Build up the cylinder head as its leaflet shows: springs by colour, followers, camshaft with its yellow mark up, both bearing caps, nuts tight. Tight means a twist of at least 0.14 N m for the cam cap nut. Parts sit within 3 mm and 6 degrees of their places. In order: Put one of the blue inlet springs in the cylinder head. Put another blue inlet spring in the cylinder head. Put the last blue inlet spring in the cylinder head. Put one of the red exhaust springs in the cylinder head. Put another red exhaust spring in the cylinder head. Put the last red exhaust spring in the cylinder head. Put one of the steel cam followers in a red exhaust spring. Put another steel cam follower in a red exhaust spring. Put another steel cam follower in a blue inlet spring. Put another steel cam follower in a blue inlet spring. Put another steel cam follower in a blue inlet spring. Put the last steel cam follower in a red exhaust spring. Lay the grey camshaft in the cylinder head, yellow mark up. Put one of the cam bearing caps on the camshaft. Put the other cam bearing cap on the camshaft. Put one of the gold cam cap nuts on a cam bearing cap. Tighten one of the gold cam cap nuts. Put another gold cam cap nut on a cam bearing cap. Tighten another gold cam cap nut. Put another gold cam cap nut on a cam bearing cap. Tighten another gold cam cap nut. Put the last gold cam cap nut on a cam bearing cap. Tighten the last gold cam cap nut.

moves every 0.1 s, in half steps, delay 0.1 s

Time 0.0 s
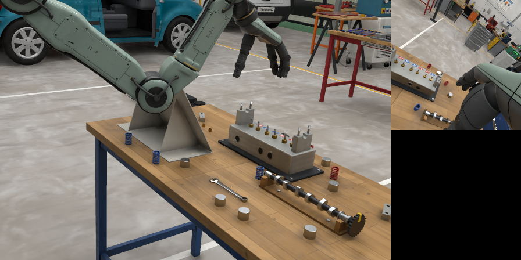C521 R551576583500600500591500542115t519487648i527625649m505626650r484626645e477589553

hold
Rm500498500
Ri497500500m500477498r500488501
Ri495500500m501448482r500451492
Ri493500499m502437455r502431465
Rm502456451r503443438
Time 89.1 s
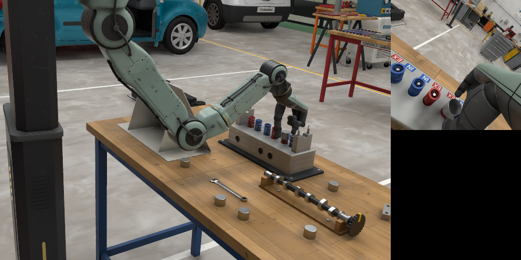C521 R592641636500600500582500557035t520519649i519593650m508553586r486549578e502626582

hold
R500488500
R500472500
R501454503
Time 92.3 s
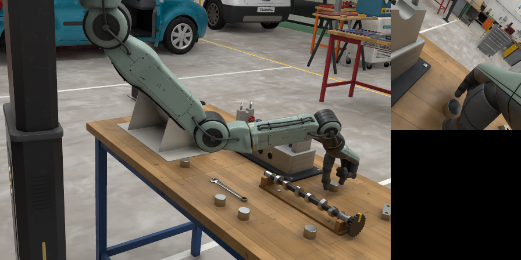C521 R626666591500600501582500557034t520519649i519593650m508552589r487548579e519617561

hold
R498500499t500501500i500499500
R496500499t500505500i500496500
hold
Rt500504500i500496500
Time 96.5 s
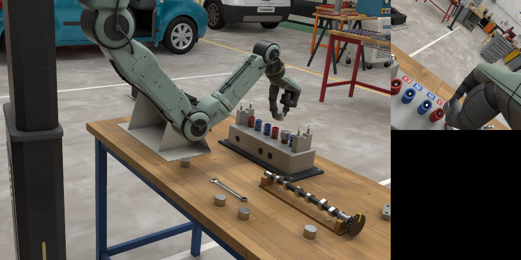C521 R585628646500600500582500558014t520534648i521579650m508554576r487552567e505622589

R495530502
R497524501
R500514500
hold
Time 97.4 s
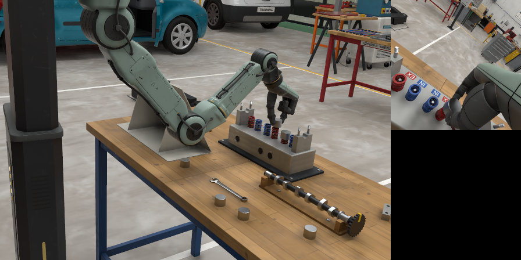C521 R584634646500600501582500558014t520534648i521579650m508554576r487552567e501625588

R498506499
R500508500t503518495i502481494
R501510498
R501514498
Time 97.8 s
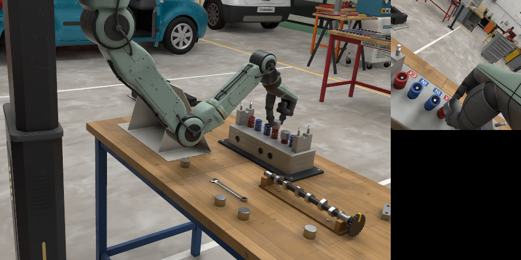C521 R584635646500600501582500558014t520534648i521579650m508554576r487552567e500626587

R499516497
R498516499
R500514500
R500512500
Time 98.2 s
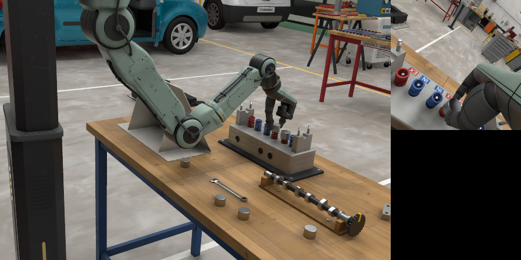C521 R584639646500600501582500558014t521534648i520579650m508554576r487552567e499627586

R500508500
R500504500
hold
hold
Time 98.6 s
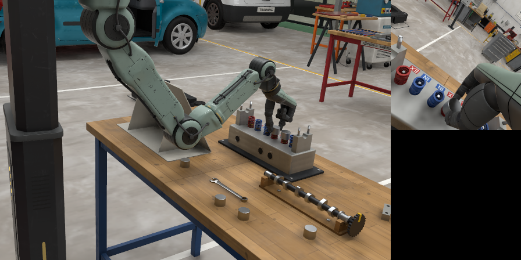C521 R584641646500600501582500558014t521534648i520579650m508554576r487552567e498627586

R500500500t501514497i502486496
Rt500505499i500495499
Rt500500499i500501500
Rt500500499
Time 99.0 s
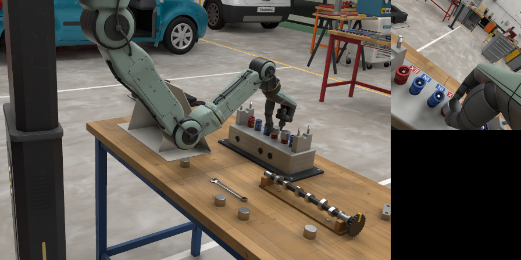C521 R584641646500600501582500558015t521533649i520579650m508554576r487552567e498627586

Rt500499500i500501500
hold
Rt501498500i500502499
Rt500494500i499507499m500499504r500499503
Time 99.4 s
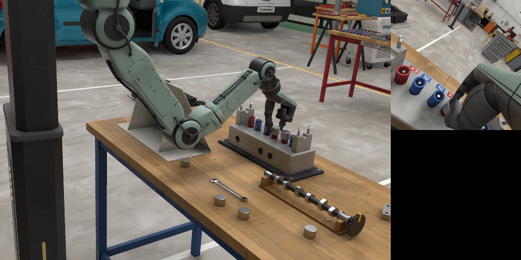C521 R584641646500600501582500558018t520531648i520581650m508554576r487552567e498627586

Rt499491500i499510500m500498508r500499506
Rt499491500i500509500m500498509r500499506
Rm500500507r500499507
Ri500502500m500500505r500499506
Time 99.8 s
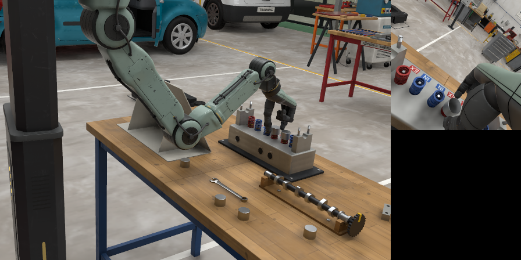C521 R584641646500600501582500558030t520523648i519591650m508552583r487550573e498627586

Rm500500504r500498505
hold
hold
R500486500
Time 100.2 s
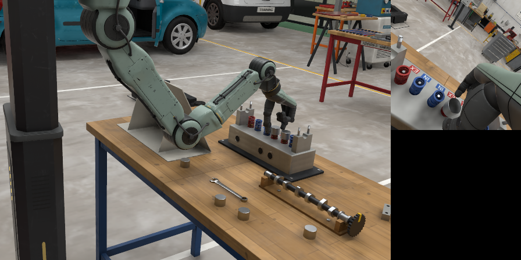C521 R584641646500600501582500558033t520520648i519593650m508552589r487548579e498627586

R498470499
R498450495498502499500
R495438485
R488446455496506499500
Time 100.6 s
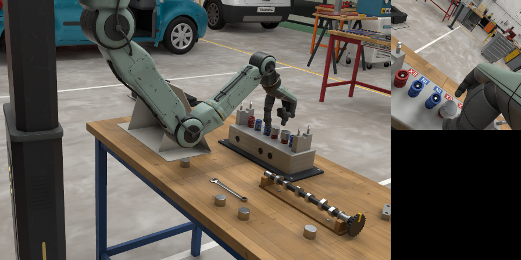C521 R583635645500600500582500557033t520520648i519593650m508552589r487548580e500626587

R482464426491510495500
R481480410489510494500
R483490405491510497500
R485496404491510497500
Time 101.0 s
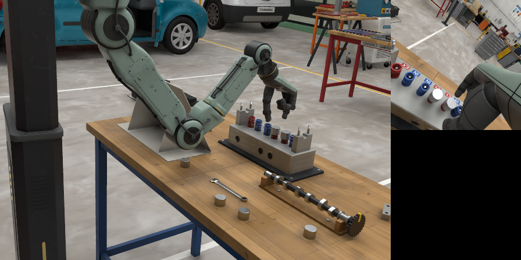C521 R580626631504600496585499553033t520520648i519593650m508552589r487548580e500627584

R490502403489510496500
R494506402488510498500
R498508404488508498500
R504510404489508496500
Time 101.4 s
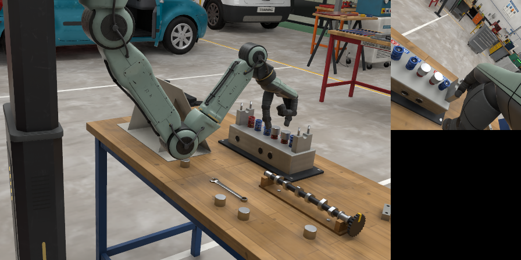C521 R578625610507599489589499546033t520520648i519593650m508552589r487548580e496632576

R508512405491508497500
R513516405490508499500
R515516404490506499500
R515516404491506497500
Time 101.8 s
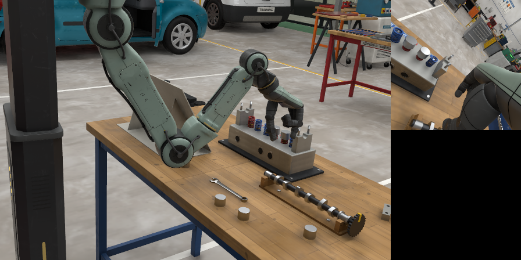C521 R579628589508598482591500541033t520520648i519593650m508552589r487548580e494635567

R514516405489508496500
R514516407489506496500
R515516410491506497500
R518516409491506497500
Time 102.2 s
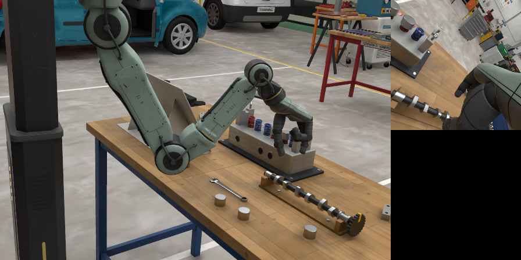C521 R583631567510596474593500537033t520520648i519593650m508552589r487548580e491637560

R520518407491506497500
R518520407491508497500
R514518407491508497500
R513520409491506497500
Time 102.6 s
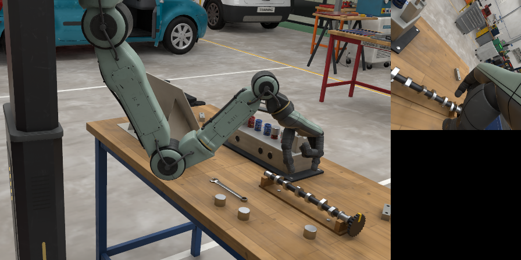C521 R587635546510594468595501532033t520520648i519593650m508552589r487548580e490638553

R512522411491506497500
R513530422491506497500
R511540438491506495500
R507548456
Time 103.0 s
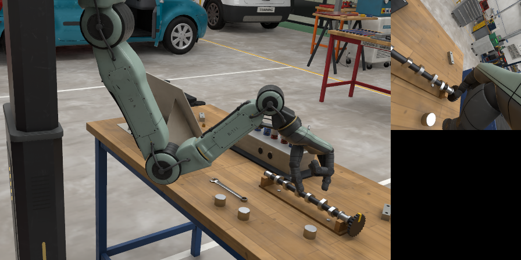C521 R589640527510592462596501527033t520520648i519593650m508552589r487548580e488638547

R503554473
R500558487
R498562495
R496562499
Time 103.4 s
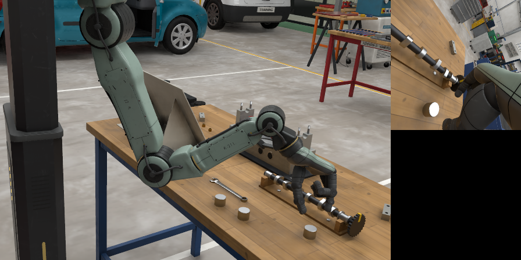C521 R590652520511591460597500526033t520520648i519593650m508552589r487548580e483641546

R496558501
R497548501
R497534501
R499518502
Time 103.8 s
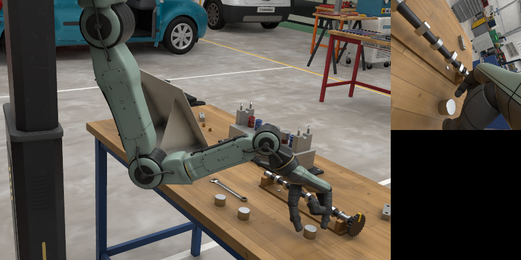C521 R590665519511591459597500526033t520520648i519593650m508552589r487548580e477643547

hold
R500498500
hold
hold
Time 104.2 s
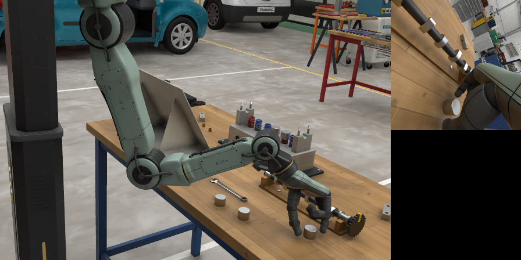C521 R590667520511591459597500526033t520520648i519593650m508552589r487548580e476643548

hold
Rt500503500i500497500
Rt500505500i500496500
Ri500496500
Rt500504500i500496500
Rt500503500i500496500
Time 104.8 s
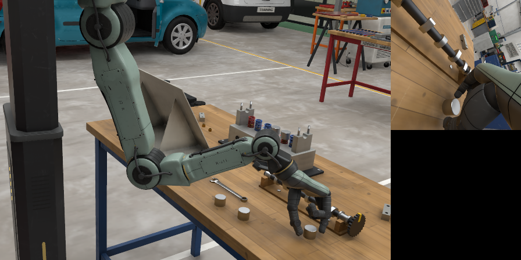C521 R590667520511591459597500526028t520524648i519589650m508552589r487548580e476643548

Rt500503500i500496500
Rt499503500i500496500
Rt499503500i500496500
Rt500503500i501496500
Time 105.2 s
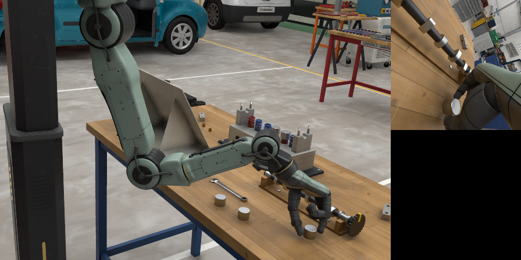C521 R590667520511591459597500526022t520527648i520585650m508552589r487548580e476643548

Rt500503500i500496500
Rt500503500i500496500
Rt500504500i500496500
Rt500502500i500498500
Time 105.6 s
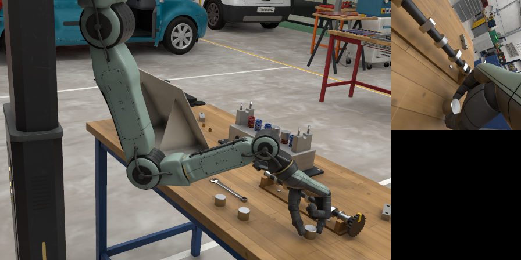C521 R590667520511591459597500526016t519531649i520580650m508552589r487548580e476643548

Rt501509498i501491498m500500497r500501498
Rt502516496i503484495m500499496r500500496
Rt502518495i503482494m500500496
Rt501519495i503481495m500500496r500500497
R499500502i502482495m500500496r500500497
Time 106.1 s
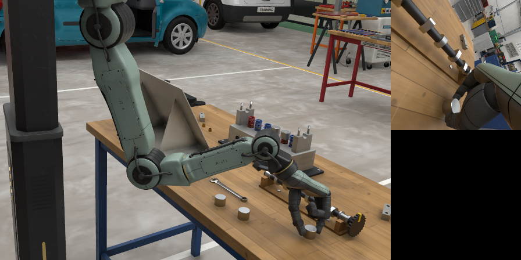C521 R590667519511591459597500526014t520532648i521579649m508552586r487548576e476643548

Rm500500496r500500497
Rm500500496r500501497
Rm500500496r500501497
hold
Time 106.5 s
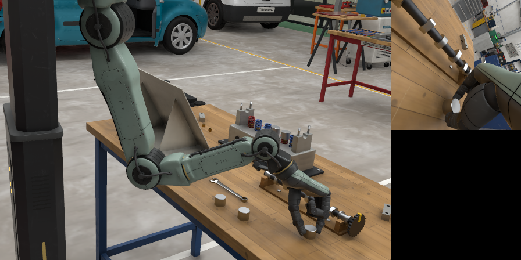C521 R590667520511591459597500526014t519532648i520579650m508552580r487549572e476643548

Rm500501497r500501497
hold
hold
Rm500501499r500502499
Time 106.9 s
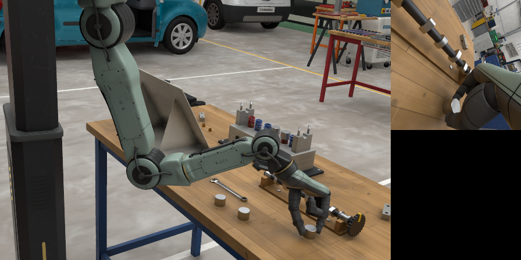C521 R590667520511591459597500526014t519533648i520579650m508553576r487550569e476643548

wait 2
R502486501
R503470499
R501450498
R497432501
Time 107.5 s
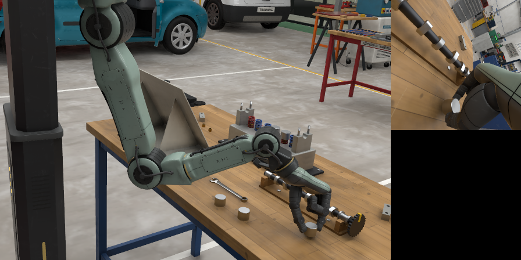C521 R590664520511591459597500526015t519533648i520579650m508554576r487552568e477643547

R497418508
R497414520
R495422545499496502500
R493436568499492502500
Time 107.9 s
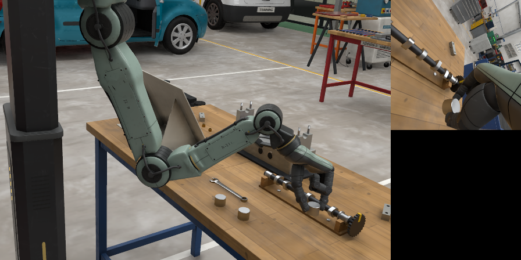C521 R589647522512591459597499526014t519533648i520579650m508554576r487552568e483640547

R492456582499490502500
R493470591500490500500
R490478594500490500500
R488482593501490503500
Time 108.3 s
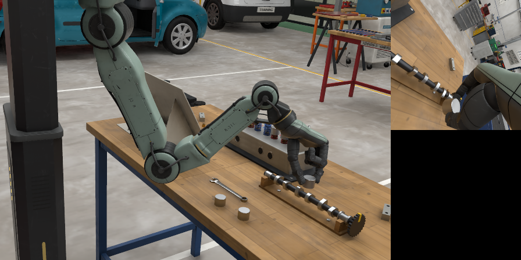C521 R588637539514590460594500533014t519533648i520579650m508554576r487552568e487639552

R491482592501490503500
R493480591500490500500
R493478591500490500500
R493476591502488501500
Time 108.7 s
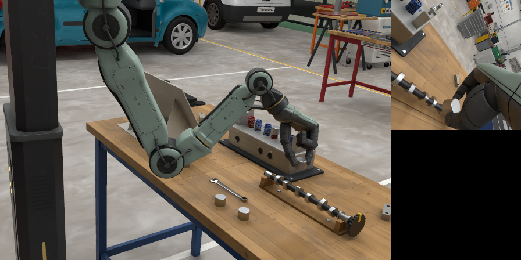C521 R586632559517590461592500540014t519533648i520579650m508554576r487552568e489638559

R493476593502488501500
R493478593502490501500
R488478593500490500500
R488480593500490500500
